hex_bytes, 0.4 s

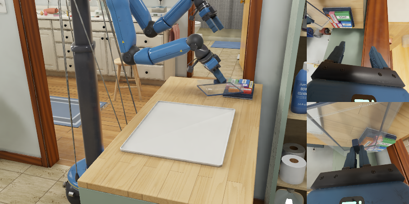R 304 498 1437, 58 80 13, -22 1 98, 13. L 338 324 1756, 54 77 -35, 55 0 84, 70. Base. Camera 611, -1 39 92, 100 2 0

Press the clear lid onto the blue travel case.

69A8FF90D5CD7F2526FFF800800800800800800415800800800
